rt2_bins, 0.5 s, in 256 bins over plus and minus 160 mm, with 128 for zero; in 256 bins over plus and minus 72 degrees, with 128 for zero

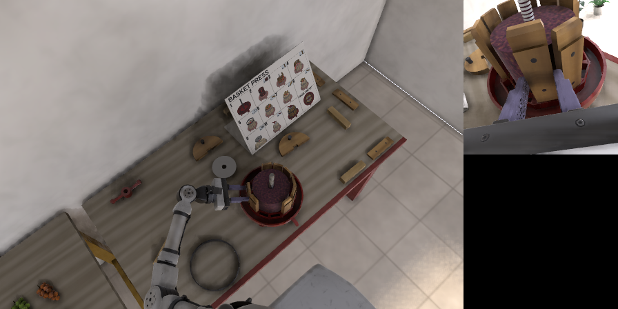R 612 -295 843, -47 -80 -37, -86 51 0, 35. Base. Camera 214 -37 2147, 38 -22 -90, -63 -77 -8

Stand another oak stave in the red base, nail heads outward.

0 128 128 118 128 128 128 187 128 128 128
